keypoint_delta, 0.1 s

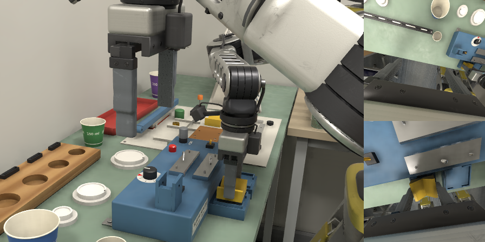R 117 386 758, 0 100 0, 31 0 95, 55. L -34 149 477, 0 100 0, 31 0 95, 110. Base. Camera 1261, 1 32 95, 100 -4 0

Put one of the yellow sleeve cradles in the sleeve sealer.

R500503500503500510497500490 L500500500
